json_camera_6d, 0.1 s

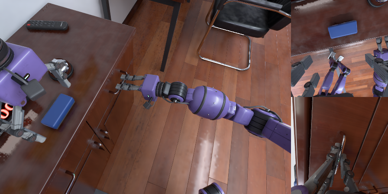R -101 -61 744, -93 -17 33, 19 54 82, 9. L -229 27 399, 6 51 86, 34 -82 46, 128. Camera 682, 6 -48 -88
{"right": {"position": [-0.101, -0.061, 0.744], "rotation": [0.319, -0.823, 0.470, 0.193, 0.541, 0.818], "gripper": 0.009}, "left": {"position": [-0.229, 0.027, 0.399], "rotation": [-0.940, -0.260, 0.221, 0.336, -0.820, 0.464], "gripper": 0.128}}

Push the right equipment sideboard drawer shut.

{"right": {"position": [-0.106, -0.064, 0.745], "rotation": [0.324, -0.820, 0.471, 0.189, 0.544, 0.817], "gripper": 0.000}, "left": {"position": [-0.230, 0.027, 0.400], "rotation": [-0.940, -0.259, 0.223, 0.336, -0.820, 0.464], "gripper": 0.128}}
